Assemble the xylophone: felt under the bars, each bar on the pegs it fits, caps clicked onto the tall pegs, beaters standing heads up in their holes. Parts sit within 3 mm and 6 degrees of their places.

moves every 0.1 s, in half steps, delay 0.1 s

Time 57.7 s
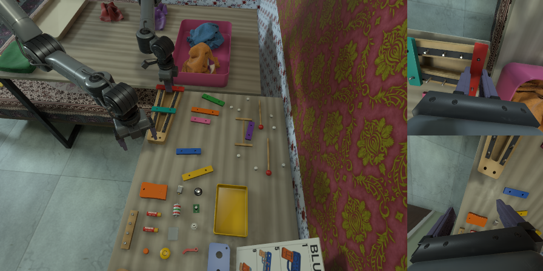C556 R445670359500600500592500540094e373619414 L462694447500600500515500599024e439629527

hold
hold
hold
hold
hold
L500492500
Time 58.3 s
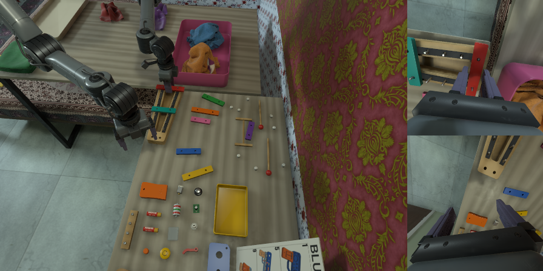C556 R445670359500600500592500540094e373619414 L462694447500600500515500599033e439629527

L500480500
L501468498
L503460497
L510460491
L515466486
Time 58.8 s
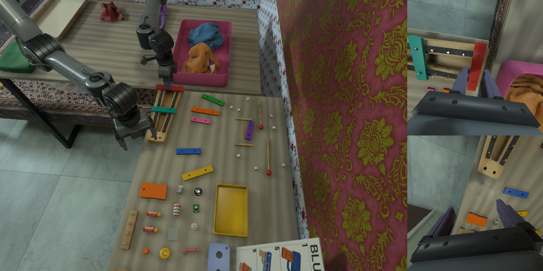C556 R445670359500600500592500540094e373619414 L462687446501600500515500599033e453628529

L512476484
L507486490
L503494495
hold
L500500500
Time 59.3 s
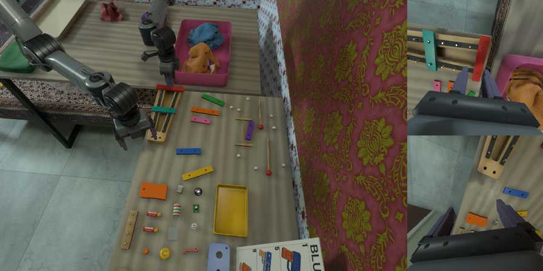C556 R445670359500600500592500540094e373619414 L465682444500600500515500599033e458628527

hold
B501499500
B509495500
B522488500
B533481500
B538478500
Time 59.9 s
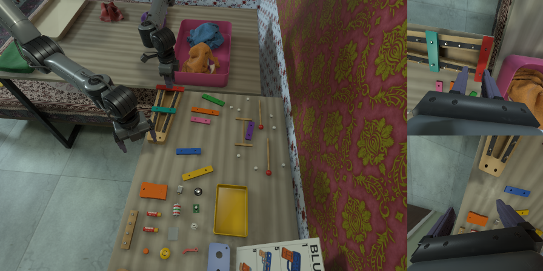C556 R444670352500600500592500540094e372619404 L464682437500600500515500599033e456628518

B536480500
B527485500
B512493500
hold
hold
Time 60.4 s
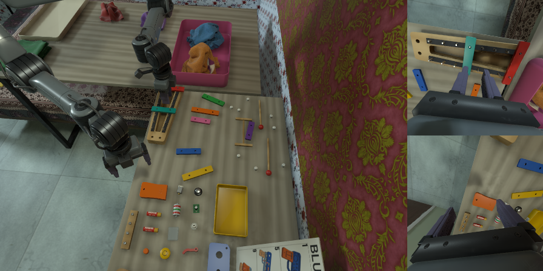C556 R442670334500600500592500540094e370619390 L462682419500600500515500599033e455628504

hold
hold
hold
hold
L508500498500506500500
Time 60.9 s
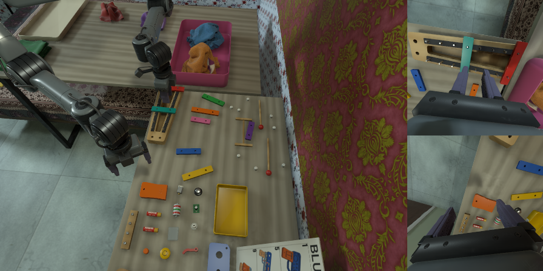C556 R442670336500600500592500540094e370619391 L462682421500600500515500599033e455628504

L519502493500512500500
L530502490500518500500
L540504487500524500500
L547504483500528500500
L550504480500530500500
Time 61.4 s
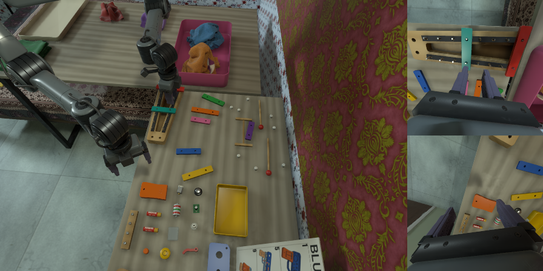C556 R442670336500600500592500540094e370619391 L470683418500600500531500595033e450631500

L553504481499532498500
L551504484499532498500
L551504484500532500500
L551504484500532500500
L553504483500532500500
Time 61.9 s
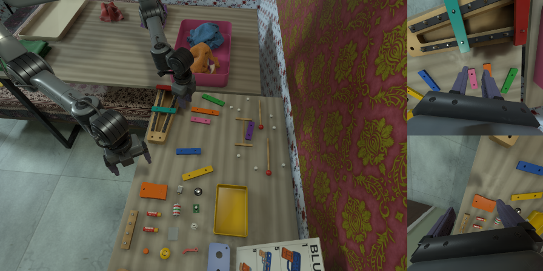C556 R442670336500600500592500540094e370619391 L484684413500600500558500581033e446634489

L553504483500532500500
L551504484499532498500
L551504484499532498500
L551504484500532500500
L553502481500532500500
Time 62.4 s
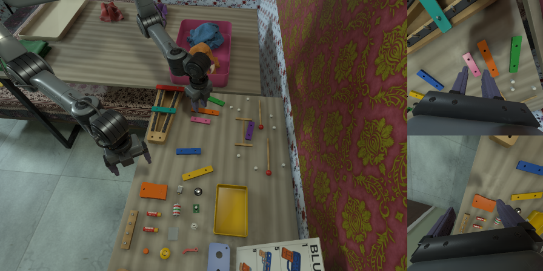C556 R442670336500600500592500540094e370619391 L499685409500600500581500559033e447636478

L553502481499532498500
L551504482499530498500
L551506482500530500500
L553504483500532500500
L553502483499532498500
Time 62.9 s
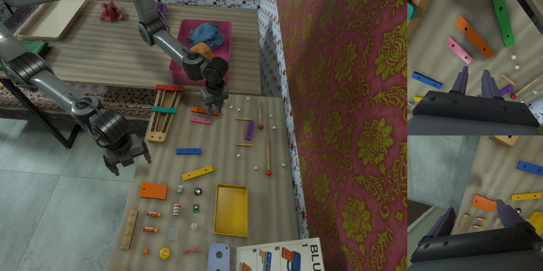C556 R442670336500600500592500540094e370619391 L514686404499600500595501532033e452635466

L553502483499532498500
L553504481500532500500
L553504481500532500500
L553504481499532498500
L553504483499532498500
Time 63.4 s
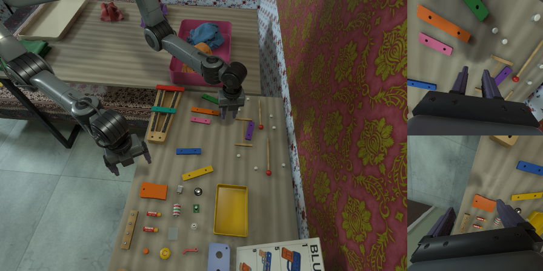C556 R442670336500600500592500540094e370619391 L529687399500600500600500501033e461633456

L553504483500532500500
L553504481500530500500
L551512482499526498500
L547526483500520500500
L539540485500512500500
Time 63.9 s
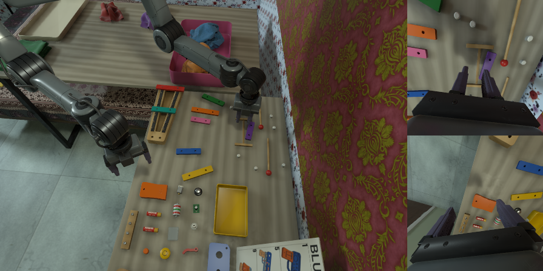C556 R442670336500600500592500540094e370619391 L543690394500600500596500473033e472627447

L532546489
L517540495
L506526498
L499512498
L499504498
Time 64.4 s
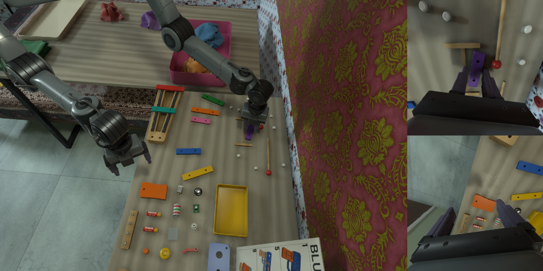C556 R442670336500600500592500540094e370619391 L549700392500600500595501470033e478624444

hold
hold
hold
L501502502
L502502501498500501500
L502506501
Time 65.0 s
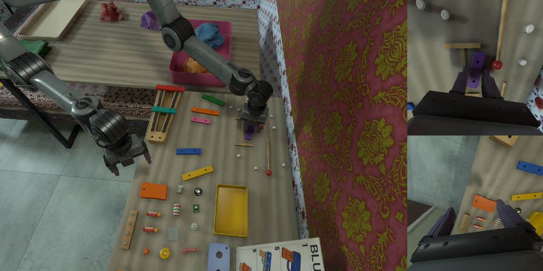C556 R442670336500600500592500540094e370619391 L549700392500600500595500470033e478624444

L502508499
L500508500
L500508500
hold
L502502499
